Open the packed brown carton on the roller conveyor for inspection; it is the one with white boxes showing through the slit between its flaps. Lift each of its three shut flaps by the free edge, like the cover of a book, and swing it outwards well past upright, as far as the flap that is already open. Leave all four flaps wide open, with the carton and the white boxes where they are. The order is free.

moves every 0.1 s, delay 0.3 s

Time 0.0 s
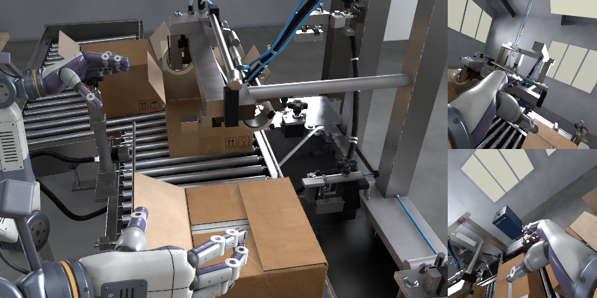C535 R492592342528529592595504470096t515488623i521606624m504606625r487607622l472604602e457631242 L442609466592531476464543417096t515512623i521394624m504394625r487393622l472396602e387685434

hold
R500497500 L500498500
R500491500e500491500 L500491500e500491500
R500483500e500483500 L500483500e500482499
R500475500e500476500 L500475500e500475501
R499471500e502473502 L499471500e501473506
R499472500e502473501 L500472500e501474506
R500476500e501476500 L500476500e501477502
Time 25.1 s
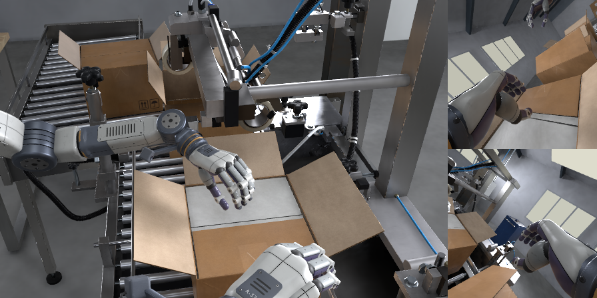C535 R525621345546577545555436554040t515519625i521574625m504575625r488575622l473577609e437583249 L505662431543579456445562556040t515480624i521426625m504426625r488425622l472423609e393648464

Le499484522
Le499483521
Le500483519
Le501484517
hold
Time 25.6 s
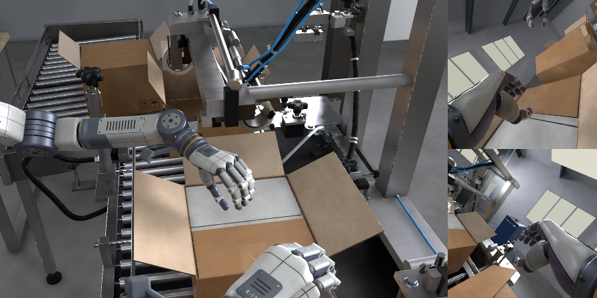C535 R525621345546577545555436554040t515519625i521574625m504575625r488575622l473577609e437583249 L505662431543579456445562556040t515480624i521426625m504426625r488425622l472423609e393642473

hold
hold
L500506497
L501513495
L501517493
L501515493
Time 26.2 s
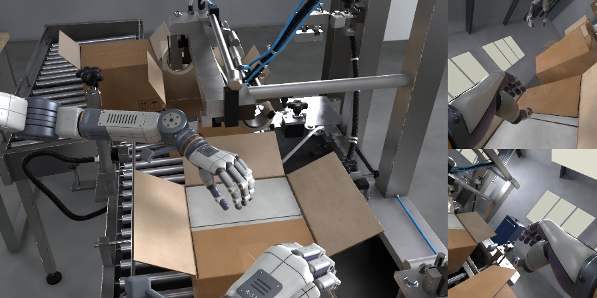C535 R525621345546577545555436554040t515519625i521574625m504575625r488575622l473577609e437583249 L505662431543579456445562556040t515480624i521426625m504426625r488425622l472423609e393639477

L501513493
L501511496501500499500
L500506497
L500502497
L500500496
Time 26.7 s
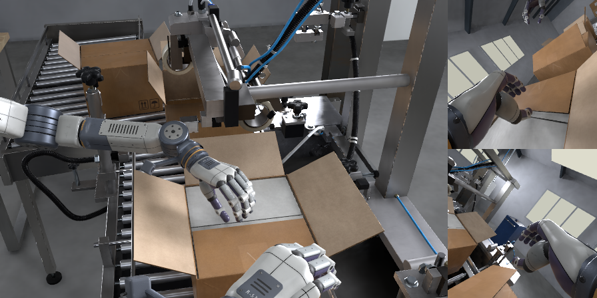C535 R525621345546577545555436554040t515519625i521574625m504575625r488575622l473577609e437583249 L506670428543579456445562556040t515480624i521426625m504426625r488425622l472423609e394642473

L501498495
L501496495t501502500
L501494496t501501500
L501492496t501500500
L501489495
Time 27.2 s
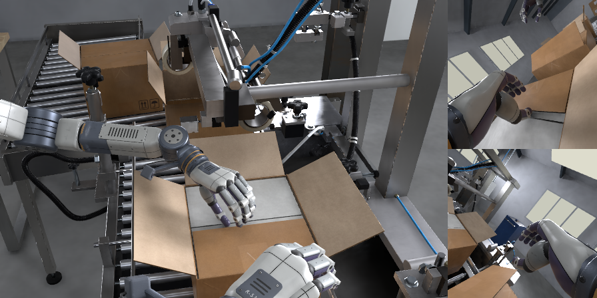C535 R525621345546577545555436554040t515519625i521574625m504575625r488575622l473577609e437583249 L506670426543579456445562557040t515480624i521426625m504426625r488425622l472423609e394642472

L501487494t501498500e503492506
L501485493t502496500
L501485493
L501485493t503494500
L501488493t503493500
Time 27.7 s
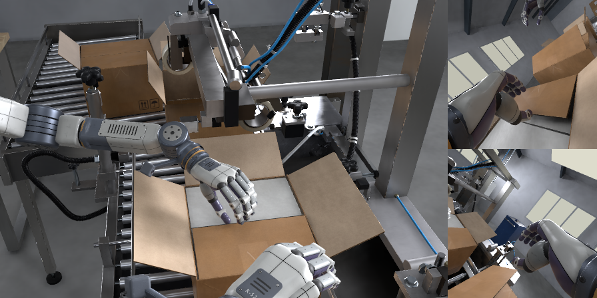C535 R525621345546577544555436554040t515519625i521574625m504575625r488575622l473577609e437583249 L506665424543579456445561557044t513484624i521426625m504426625r488425622l472423609e395639475

L500490495t504493500
L499494504
L499496512t504494499
L499499512t501498499
Lt499502500
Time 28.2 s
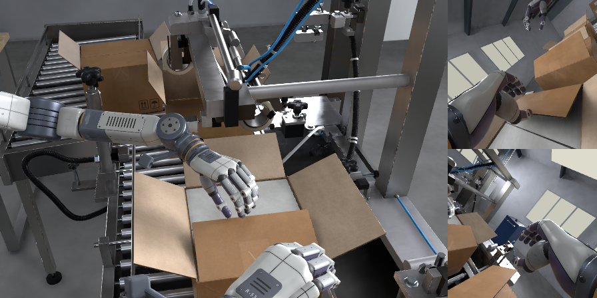C535 R525621345546577545555436554040t515519625i521574625m504575625r488575622l473577609e437583249 L507659422543579457445561557040t514481625i521426625m504426625r488425622l472423609e395637477

Lt498504500
hold
hold
L500515501499500501500
L500528500
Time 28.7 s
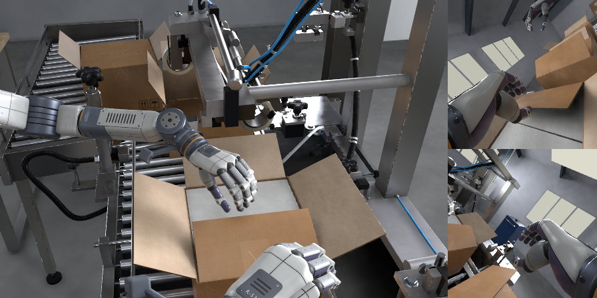C535 R525621345546577545555436554040t515519625i521574625m504575625r488575622l473577609e437583249 L506658426543579456445562557039t516479624i521426625m504426625r488425622l472423609e394637477

L501528494
L503515486
L503504482
L502497481e505497499
L502486487
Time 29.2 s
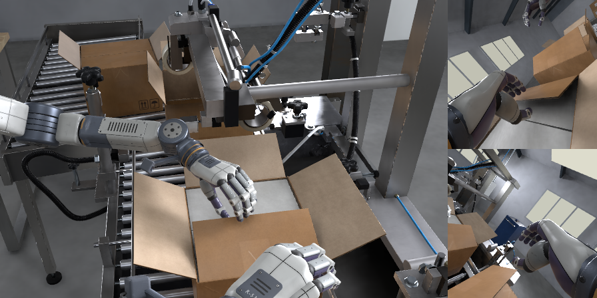C535 R525621345546577544555436554040t515519625i521574625m504575625r488575622l473577609e437583249 L507667425543579455445562556040t515480624i521426625m504426625r488425622l472423609e395641472

L502477491
L502469488500499500500
L503467481500498500500
L504467474500497500500
L505471470500497500500
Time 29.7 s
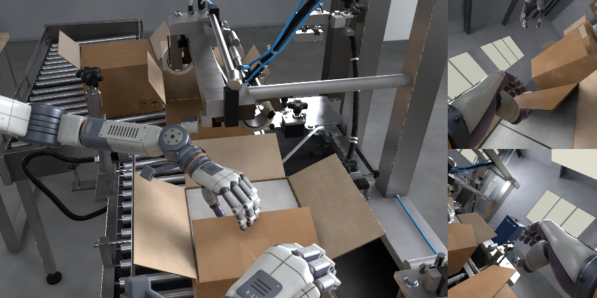C535 R525621345546577545555436554040t515519625i521574625m504575625r488575622l473577609e437583249 L508661417543579456445562556040t515481624i521426625m504426625r488425622l472423609e397637474

L506476467500497500500e517478501
L506483466500498500500e518479497
L506488465500498500500t499500501e518483492
L506493463500497500500
L506499463500497500500
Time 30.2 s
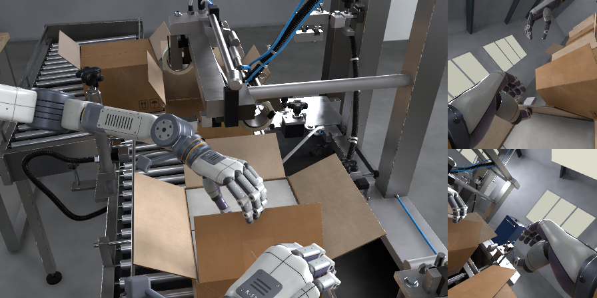C535 R525621344546577544555436554040t515519625i521574625m504575625r488575622l473577609e437583249 L510647404545579458442561554040t515481624i521426625m504426625r488425622l472423609e405627475

L505504463500497500500
L505510465
L505515468500497500500t501499499
L505520472500497500500
L504523474500497500500
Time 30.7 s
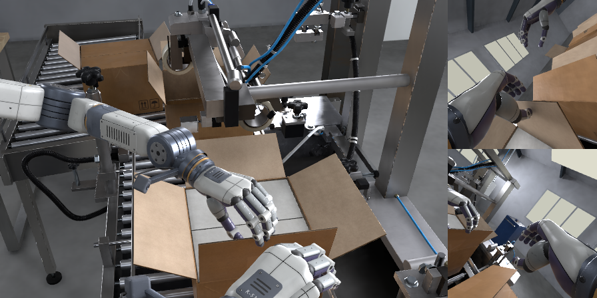C535 R525621345546577544555436554040t515519625i521574625m504575625r488575622l473577609e437583249 L513646385546579460440561551041t514481625i521426625m504426625r488425622l472423609e412628465

L504521480
L502517486500498500500
L501511493
hold
Lt500501500
